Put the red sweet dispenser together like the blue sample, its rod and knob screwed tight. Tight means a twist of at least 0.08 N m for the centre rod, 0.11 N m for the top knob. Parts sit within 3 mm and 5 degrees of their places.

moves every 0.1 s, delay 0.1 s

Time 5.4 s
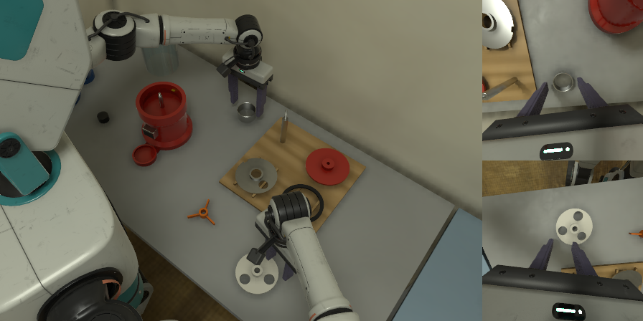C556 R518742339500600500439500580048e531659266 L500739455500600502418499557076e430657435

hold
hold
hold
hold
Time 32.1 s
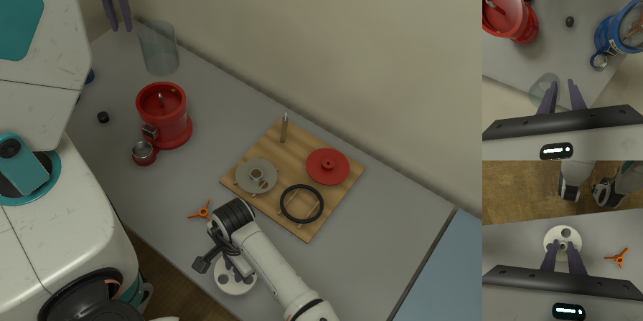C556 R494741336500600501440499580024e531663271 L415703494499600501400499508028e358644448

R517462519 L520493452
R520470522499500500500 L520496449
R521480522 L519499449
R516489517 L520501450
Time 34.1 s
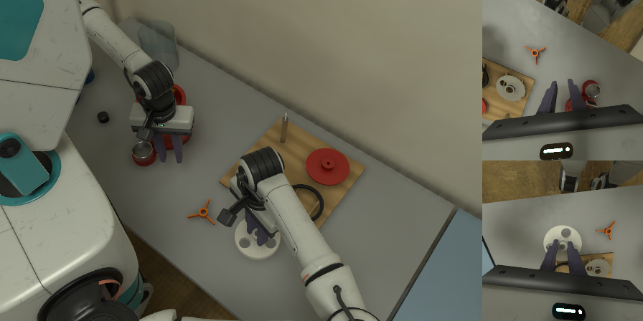C556 R506723349500600500440500580024e532653278 L455722398499600502400499508028e401646450

L500502500
hold
hold
hold
B500500507
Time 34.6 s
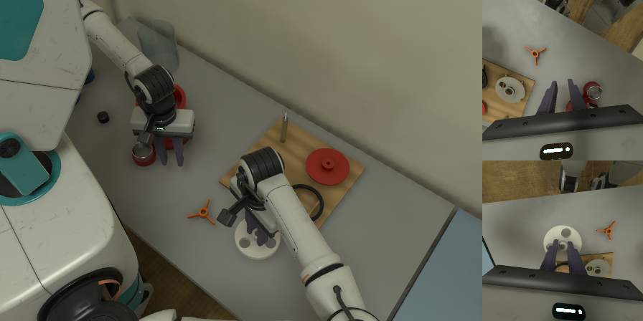C556 R506723348500600500440500580024e532653278 L455724397499600501400499508028e401647450

B500500519
R499500501 B500500533
B500500545
L499500501 B500500556
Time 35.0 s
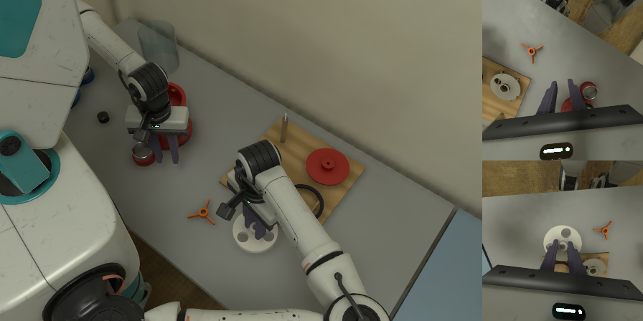C556 R504723354500600500435500576024e534653285 L451724400499600501400499502028e394647449

R500499501 B500500564
L499500500 B500500570
B500500573
B500500573
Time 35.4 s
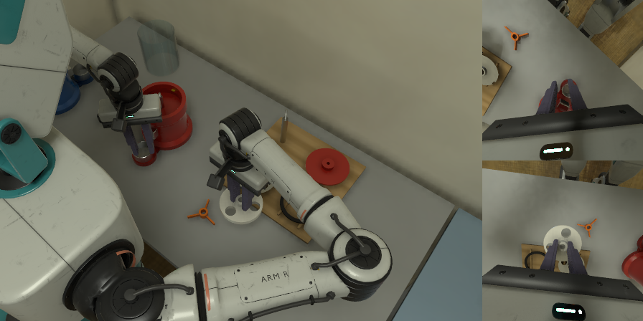C556 R495723372500600500422500563024e538653310 L434724406499600501401499483028e369647444

B500500571
R500500500 B500500566
B500500558
B500500549
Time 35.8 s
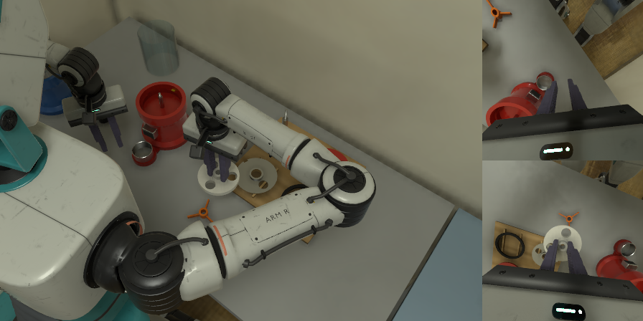C556 R482723389500600500410500544024e537653339 L414724410499600501407499462028e342647432

B500500538
B500500525
R501500499 L501500500 B500500511
hold
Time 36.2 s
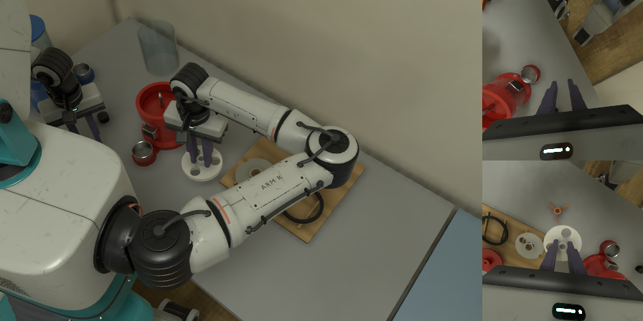C556 R472723398500600500406500533024e534653354 L403724410499600501413499451028e329647423

L501500500
hold
hold
R497497504
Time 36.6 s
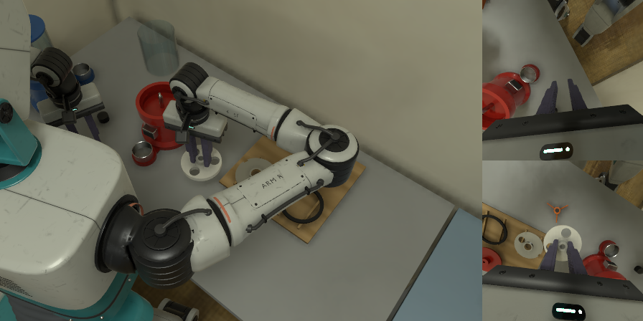C556 R473723397500600500405500533024e534653354 L403724410499600501413499451028e329647423

R494492510500502500500
R488485518500505500500
R483480526500509500500 L500500499
R480476534500513500500 L503499496
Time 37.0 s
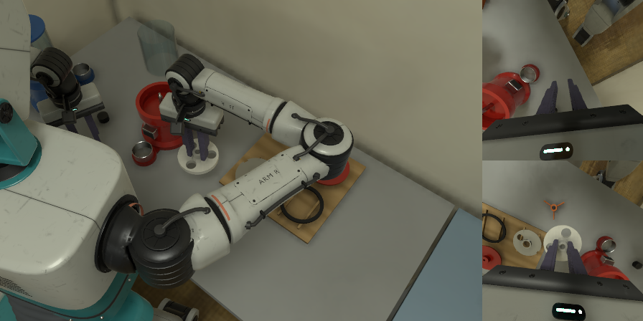C556 R470719402500600500407500536024e531652358 L403724410499600501413499451028e329647423

R479474539501515500500 L508498490
R477474541501516500500 L516496481
R474476542501516500500 L524494473
R473479542501516500500 L530492467
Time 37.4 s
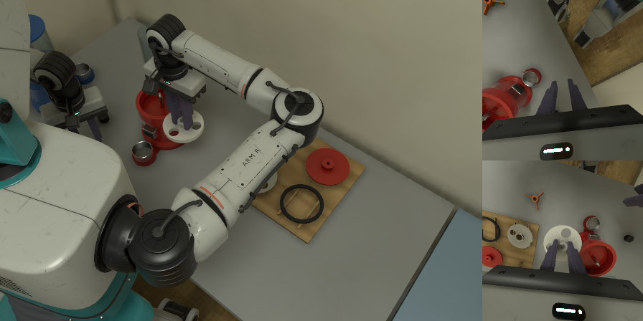C556 R460708418500600500417500556024e518646371 L407723405499600501413499451028e334647425

R474483542501516500500 L532490464
R477490538501514500500 L528491466
R480499532502512500500 L522493472
R485509524502508500500 L515496481
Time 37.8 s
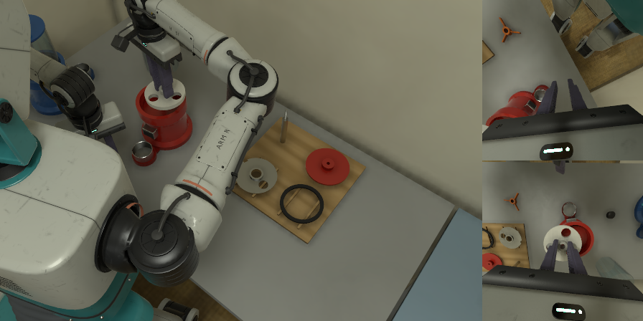C556 R449701436500600499432501574024e500642382 L420719390498600501413499451028e354645428

R491517516502504500500 L509497488
R497518508501502500500
R499513502 L501500499
R500507500
